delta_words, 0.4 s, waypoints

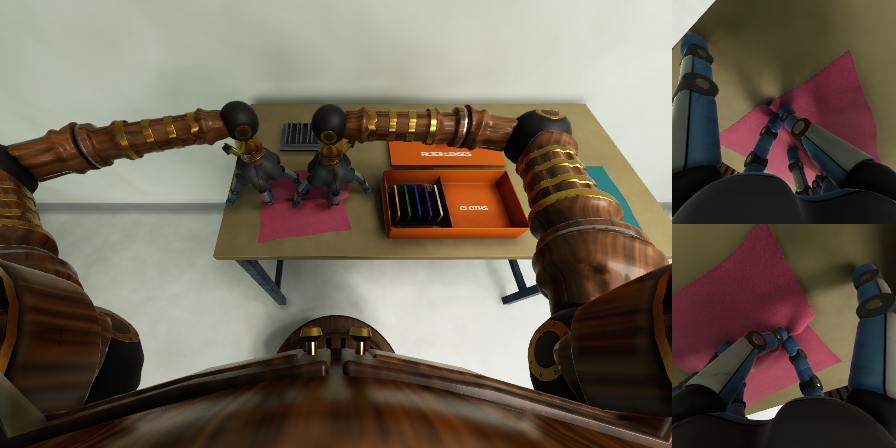R -14 661 459, 0 100 1, 23 1 -97, 0, tips 0 -7 180, 118 0 176, 0 10 179, -116 0 177. L -211 660 466, 0 100 0, -22 0 97, 0, tips 0 3 181, 126 0 173, 0 -14 181, -116 0 177. Base. Head 0 61. Camera 1531, 0 88 48, 100 0 0

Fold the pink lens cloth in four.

R up 13 tipnear 1t500537471i497500501m500453458r500500500 L up 13 away 2 tipaway 0t500462473i503500498m500551455r500500500 B500500500
